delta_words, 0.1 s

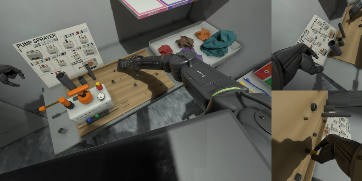R -97 627 557, -12 70 71, -98 1 -17, 5, tips 13 27 104, 13 51 106, 5 37 59, -8 34 53, -17 32 48. L -516 409 271, 0 100 0, -5 0 -100, 16, tips 13 -19 105, 13 -60 105, 5 -36 62, -8 -34 55, -18 -32 50. Base. Head -15 61. Camera 681, 0 88 48, 100 0 0

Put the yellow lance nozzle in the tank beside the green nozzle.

R up 14 close 5t501512496i502487495m500500497r500500498l500501498 L right 0 tipaway 0t501501500i500500500m500500500r500500500l500500500 B500500500
